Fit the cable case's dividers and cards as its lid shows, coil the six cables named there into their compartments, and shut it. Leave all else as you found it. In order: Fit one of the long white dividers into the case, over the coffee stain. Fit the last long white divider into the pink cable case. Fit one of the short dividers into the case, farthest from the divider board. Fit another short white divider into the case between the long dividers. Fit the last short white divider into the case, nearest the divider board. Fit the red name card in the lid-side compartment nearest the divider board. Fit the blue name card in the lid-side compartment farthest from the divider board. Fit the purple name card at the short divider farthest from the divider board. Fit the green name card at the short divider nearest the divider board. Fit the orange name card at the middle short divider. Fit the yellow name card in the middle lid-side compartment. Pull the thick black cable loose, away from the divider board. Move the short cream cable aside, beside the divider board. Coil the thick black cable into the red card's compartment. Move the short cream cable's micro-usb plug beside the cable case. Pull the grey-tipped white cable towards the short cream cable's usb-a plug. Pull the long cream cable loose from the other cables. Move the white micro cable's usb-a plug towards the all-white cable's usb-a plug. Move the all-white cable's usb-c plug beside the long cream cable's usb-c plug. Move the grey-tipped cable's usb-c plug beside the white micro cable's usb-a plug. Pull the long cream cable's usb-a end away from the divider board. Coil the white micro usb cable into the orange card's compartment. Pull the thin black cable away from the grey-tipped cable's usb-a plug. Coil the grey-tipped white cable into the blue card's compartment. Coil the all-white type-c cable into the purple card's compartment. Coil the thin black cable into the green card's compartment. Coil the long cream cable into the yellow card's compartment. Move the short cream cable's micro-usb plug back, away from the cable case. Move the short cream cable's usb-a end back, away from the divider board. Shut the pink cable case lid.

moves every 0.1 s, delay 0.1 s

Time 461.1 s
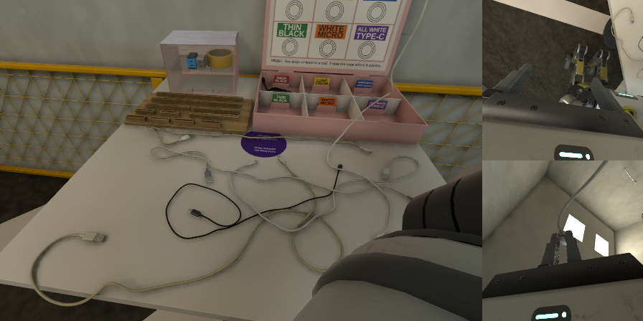C542 R563433333414450511454565439014e603528305 L404488211500600500577500564110e434468156 E460542

R497500500e500501502
Re500501500
R499500500
hold
hold
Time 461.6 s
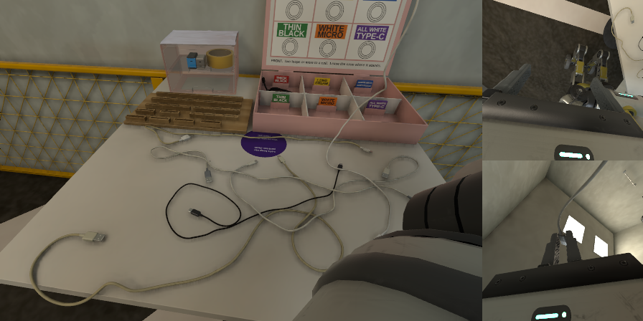C542 R562433333414451512454566440014e602529306 L404488211500600500577500564110e434468156 E460542

hold
hold
hold
hold
hold
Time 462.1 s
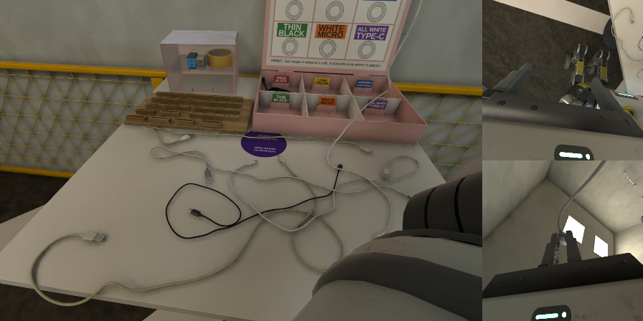C542 R562433333414451512454566440014e602529305 L404488211500600500577500564110e434468156 E460542

hold
R486508498501499493500
R470518497502497485500
R454528496503495478500
R445535495504494473500
R441538494505493471500
